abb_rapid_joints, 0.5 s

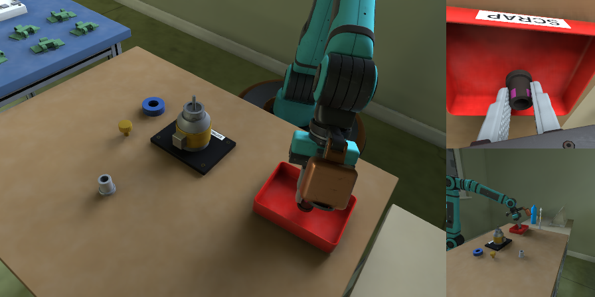R joints -24 5 107 0 47 0, 703 288 50, 32 14 -94, -41 91 0, 24. Camera 1126 356 563, -59 -38 -72, -60 80 7
MoveAbsJ [-24.2,5.2,107.1,-0.1,47.2,0.2], vmax, fine, tool0;
g_MoveTo 24.1;

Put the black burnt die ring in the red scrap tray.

MoveAbsJ [-24.3,5.6,108.6,-0.1,45.2,0.3], vmax, fine, tool0;
g_MoveTo 0.4;
